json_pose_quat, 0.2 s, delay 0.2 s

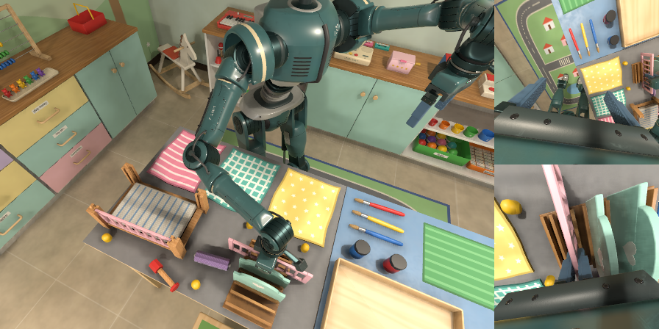R 487 -413 65, -1 -1 -100, 55 -84 0, 7. L 478 45 429, 0 0 -100, 0 -100 0, 110. Base. Camera 620 -605 846, -48 35 -81, 55 84 4
{"right": {"position": [0.487, -0.413, 0.065], "rotation": [0.005, 0.958, 0.286, -0.008], "gripper": 0.007}, "left": {"position": [0.478, 0.045, 0.429], "rotation": [0.000, 1.000, 0.000, 0.000], "gripper": 0.110}, "base": [0.000, 0.000, 0.000]}

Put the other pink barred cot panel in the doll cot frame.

{"right": {"position": [0.487, -0.413, 0.109], "gripper": 0.000}}
